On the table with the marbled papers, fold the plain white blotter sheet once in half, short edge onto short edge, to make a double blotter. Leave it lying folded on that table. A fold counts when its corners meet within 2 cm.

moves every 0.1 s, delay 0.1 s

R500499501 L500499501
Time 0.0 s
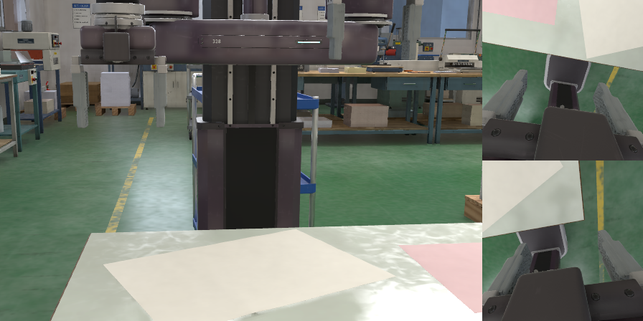C511 R458528448500600501401500489094e459407478 L545505454500600500401500489094e550396500

R508502496500498500500
R520506488500495500500
R530511481500492500500 L501500501
R535514477499490500500
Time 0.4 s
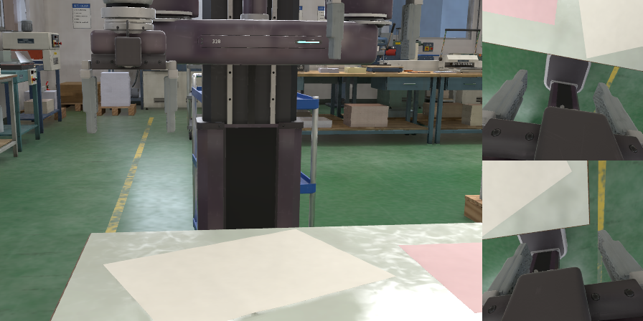C511 R465530443500600501402500482094e464411474 L545505454500600500401500488094e550396500

R538518476499490500500
R539520476499490499500
R539523476499489499500
R538525476499489499500
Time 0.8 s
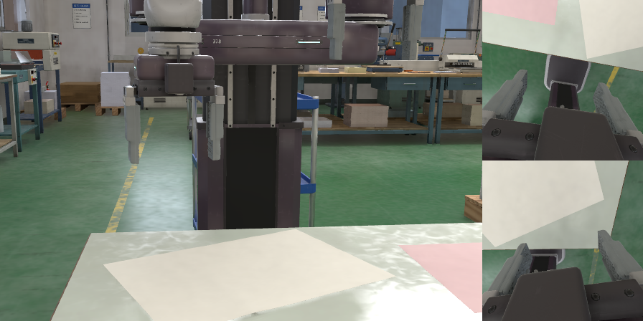C511 R479538433500600501405500469094e472419468 L545505454500600501401500488094e550396500

R539528475499490499500
R539530475499490499500 L500499501
R534529478499490499500
R527524483498492499500
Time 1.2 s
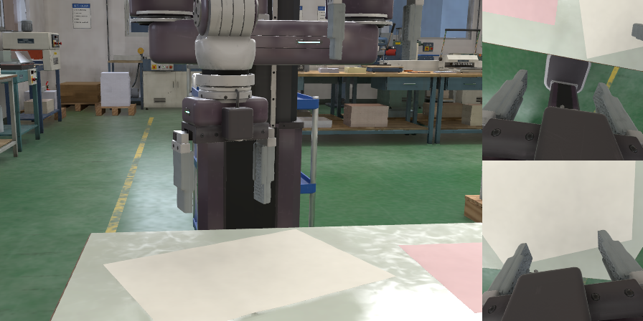C511 R495551423500600501411500455094e483434461 L545505454500600500401500488094e550396500

R517515490498496499500
R507505496
R501500500
hold
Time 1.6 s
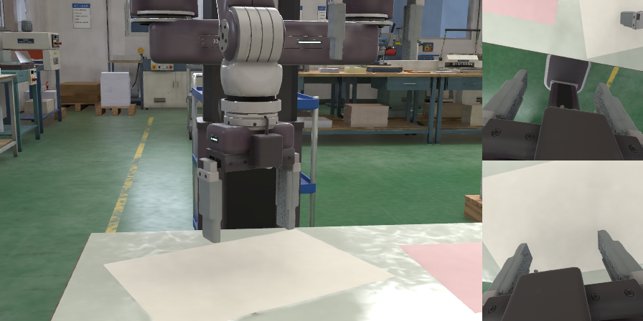C511 R502556419500600500413500450094e487444459 L545505454500600501401500488094e550395500

hold
hold
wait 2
R499498501
hold
